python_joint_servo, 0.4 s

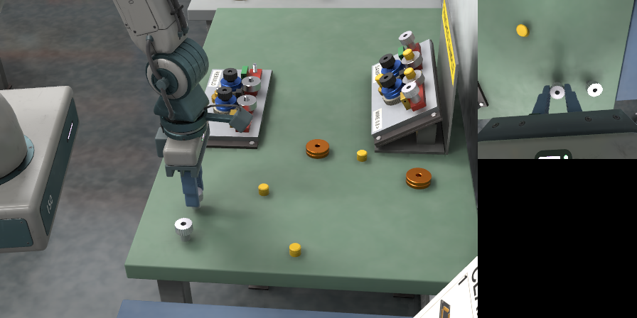R joints -1 24 -12 137 16 20 -16, 397 -56 37, 0 1 -100, -15 -99 -1, 25. Torso joints 574. Base. Camera 502 -984 790, -3 80 -60, 100 -2 -7
arm.servo_j([-0.025, 0.423, -0.217, 2.385, 0.275, 0.353, -0.280])
arm.gripper.move(0.025)
torso.move(0.574)
base.move(0.000, 0.000, 0.000)

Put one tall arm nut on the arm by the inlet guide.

arm.servo_j([-0.188, 0.322, -0.177, 2.323, 0.133, 0.502, -0.299])
arm.gripper.move(0.017)
